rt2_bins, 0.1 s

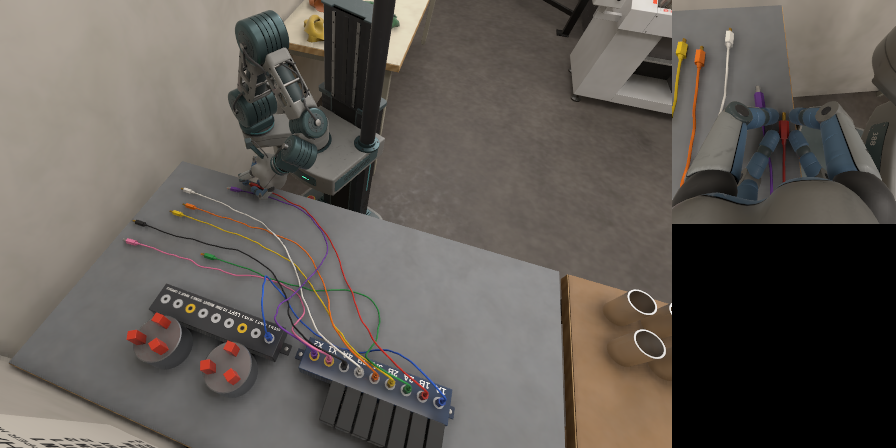R 329 26 28, 20 -64 -74, -84 28 -47, 27, tips 0 -23 158, 23 0 158, 0 23 158, -22 0 157. Base. Camera 672 662 806, -42 -36 -83, -67 74 2

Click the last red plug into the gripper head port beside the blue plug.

0 128 128 128 128 128 128 225 128 132 128 124 128 128 128 123 128 132 128 128 128 128 128
